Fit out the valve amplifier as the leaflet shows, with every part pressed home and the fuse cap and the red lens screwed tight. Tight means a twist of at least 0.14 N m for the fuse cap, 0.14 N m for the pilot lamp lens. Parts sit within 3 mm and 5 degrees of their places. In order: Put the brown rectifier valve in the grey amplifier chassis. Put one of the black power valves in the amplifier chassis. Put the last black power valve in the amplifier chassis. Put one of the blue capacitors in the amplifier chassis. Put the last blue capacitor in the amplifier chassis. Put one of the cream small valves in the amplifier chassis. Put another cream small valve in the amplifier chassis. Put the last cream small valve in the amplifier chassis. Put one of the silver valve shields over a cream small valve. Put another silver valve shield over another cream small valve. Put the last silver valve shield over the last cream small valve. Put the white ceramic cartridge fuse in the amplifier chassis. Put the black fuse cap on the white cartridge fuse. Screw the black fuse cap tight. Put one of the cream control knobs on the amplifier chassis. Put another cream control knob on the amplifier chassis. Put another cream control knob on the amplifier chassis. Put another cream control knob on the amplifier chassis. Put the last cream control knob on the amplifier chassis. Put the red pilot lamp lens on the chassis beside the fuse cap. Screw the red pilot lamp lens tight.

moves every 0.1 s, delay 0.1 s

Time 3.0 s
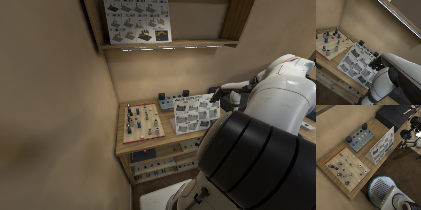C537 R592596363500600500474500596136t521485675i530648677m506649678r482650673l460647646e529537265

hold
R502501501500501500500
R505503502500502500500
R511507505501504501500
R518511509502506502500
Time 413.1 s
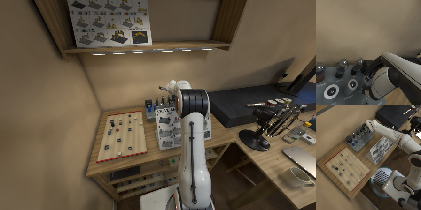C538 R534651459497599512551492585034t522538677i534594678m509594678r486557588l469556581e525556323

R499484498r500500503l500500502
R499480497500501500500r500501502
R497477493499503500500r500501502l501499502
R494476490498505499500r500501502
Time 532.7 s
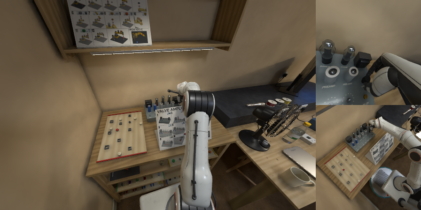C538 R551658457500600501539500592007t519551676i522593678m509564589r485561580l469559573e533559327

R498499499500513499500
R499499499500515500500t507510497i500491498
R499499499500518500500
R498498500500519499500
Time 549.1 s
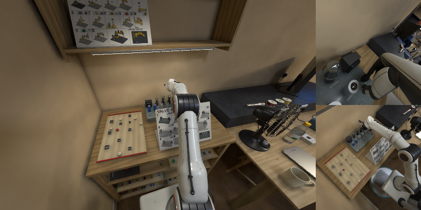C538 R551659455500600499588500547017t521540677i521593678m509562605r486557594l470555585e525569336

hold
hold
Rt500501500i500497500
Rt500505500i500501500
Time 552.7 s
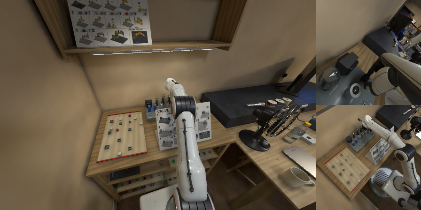C538 R551659455500600498595501532004t521553676i522592678m509564589r485561580l469559573e524573339

R500498499500502500500i501492498
hold
Rt501509497
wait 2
R500499499t501506499i501494499
Rt500501500i500499500
Rt500499500i500501500
Rt500499500i500501500
Rt500498500i500502500
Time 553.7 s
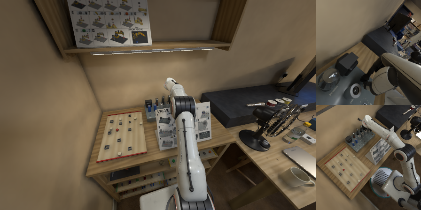C538 R551659455500600498595501531006t521552677i522593678m509564589r485561580l469559573e524574339

Rt500497500i500502500
Rt500496500i500503500
Rt500494500m500499505r500498503l501498503
Rt501491500i500501500m500498510r501496505l501497504
Ri499499500m500497511r500497509l501497508
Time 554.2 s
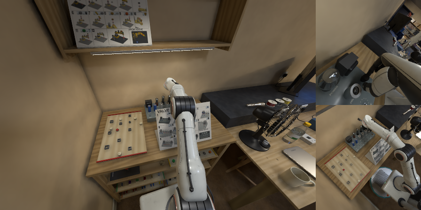C538 R551659455500600498595501531012t521548677i522597678m509564590r485560580l469559573e524574339

Rt500495500i499497500m500497506r500500506
Ri500496500m500499505r500500504l501499505
Ri500497500r500500503
Rm500502505r500500503l501500503
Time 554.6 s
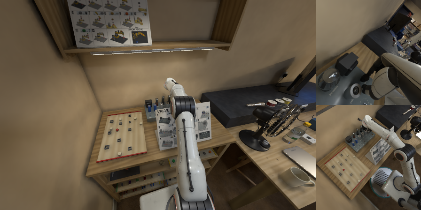C538 R551659455500600498595501531016t521540677i521596678m509560600r486558589l469556581e524574339

Rm500501503r500500503
Rr500500503
Rr500499502l500500501
hold
hold
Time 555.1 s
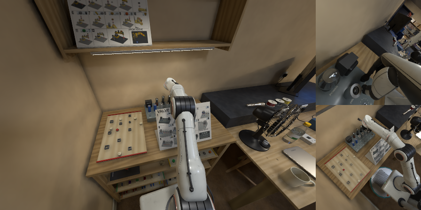C538 R551659455500600498595501531016t521540677i522594678m509561605r486558593l470555584e524574339

hold
R500499499500498500500
R500499499500492500500
R499498499500487500500
R499498500500485500500
R499499500501484500500
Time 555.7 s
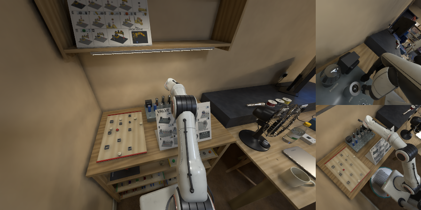C538 R551659455500600498591501541017t521540677i521594678m509561605r486557594l470555585e525571337

R499499500501483500500i500498500
R498498499501483501500i500497500
R498499499501484501500i500496499
R499499499501489501500
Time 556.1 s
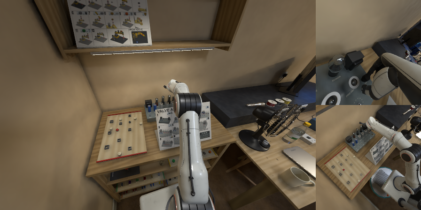C538 R550659456501600498580500560018t521540677i521596679m509561605r486557594l470555585e527565333

R498498499501495500500i501494499
R497499499i501493499
hold
R497499500500500501500i501492498
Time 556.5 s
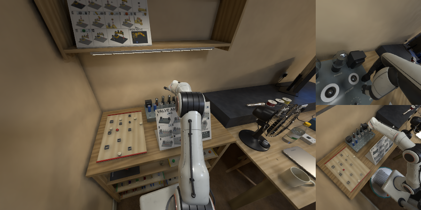C538 R550659456501600498571500570018t521540677i521597679m509561605r486557594l470555585e527563331

R496499500i501491498
Ri502491498
Ri502490498
hold
Ri502489498
Rt500501500i502491498
Rt500505500i501496499
R498499500i501497499
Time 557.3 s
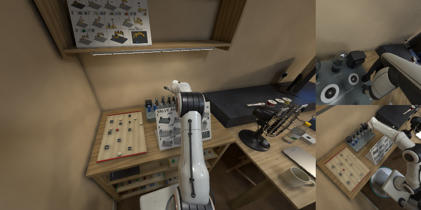C538 R550659456501600498571501570017t521540677i521596679m509561605r486557594l470555585e527563331

Rt500504500
R499499499t500504500i501497500
Ri500498500
Rt500504500
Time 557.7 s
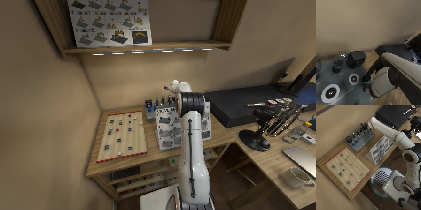C538 R550659456501600498571501570012t521546677i521598679m509561605r486557594l470555585e528563331

R500499499500501500500t500504500
hold
Rt500503500
Rt499503500
Rt499503500
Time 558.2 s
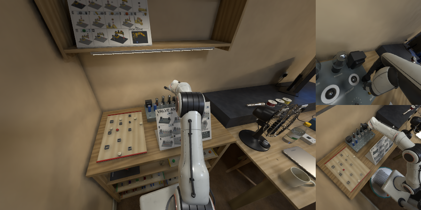C538 R550659456501600498572501570007t522551677i521598679m509561605r486557594l470555585e528563331

Rt500504500
Rt500499500i500496499
Rt501503498i501492498m499500499r500500499l500500499
Rt501507497i502488497m500500496r500500496l501501496
Rt501511497i502486497m500500495
